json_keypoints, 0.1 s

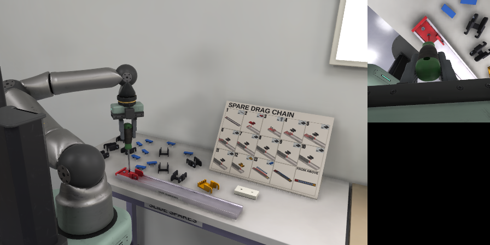R 379 119 180, 0 1 -100, 78 -62 0, 32. Base. Camera -469 -567 603, 83 45 -32, 48 -88 2
{"arm": {"points": [379.5, 118.7, 299.6, 359.2, 135.4, 179.7, 399.6, 103.3, 179.5]}, "base": [0.0, 0.0, 0.000]}

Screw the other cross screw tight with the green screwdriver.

{"arm": {"points": [378.3, 119.3, 296.7, 365.7, 136.9, 176.7, 391.2, 103.1, 176.6]}, "base": [0.0, 0.2, 0.000]}
